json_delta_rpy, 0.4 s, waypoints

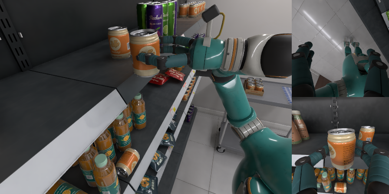R 466 -209 472, 75 -66 -3, -65 -75 4, 58, tips 0 -34 145, 12 41 147, -12 41 147. L 381 242 145, 0 0 -100, 0 -100 0, 126, tips 0 75 145, 12 -74 147, -12 -74 147. Camera 588 118 578, -26 -80 -54, -94 34 -5

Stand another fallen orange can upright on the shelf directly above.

{"right": {"position": {"x": 74.9, "y": -67.1, "z": 5.1}, "rotation": {"roll": 1.1, "pitch": -2.6, "yaw": -1.6}, "grip": 0.34, "thumb": {"thumb_x": 0.0, "thumb_y": 24.7, "thumb_z": -6.9}, "index": {"index_x": 0.0, "index_y": -19.7, "index_z": -2.9}, "middle": {"middle_x": 0.0, "middle_y": -20.7, "middle_z": -2.9}}, "left": {"position": {"x": 0.2, "y": -0.4, "z": 0.1}}}
